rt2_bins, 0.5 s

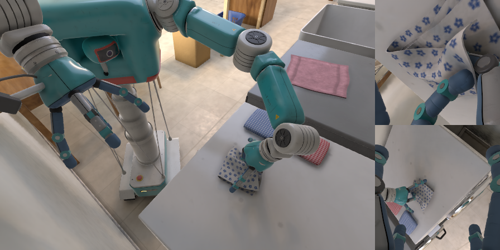R 557 165 327, 40 44 -80, -70 -42 -58, 126, tips 0 -73 123, 73 0 123, 0 73 124, -73 0 123. L 481 452 29, -26 -36 -89, 45 77 -45, 0, tips 0 22 120, 92 0 111, 0 31 88, -93 0 111. Camera 768 296 572, -65 1 -76, 8 100 -6

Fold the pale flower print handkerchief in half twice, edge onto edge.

0 128 128 128 128 128 128 0 128 128 128 128 128 128 128 128 128 128 128 128 121 131 139 134 135 128 255 128 128 128 128 128 128 128 128 128 128 128 128
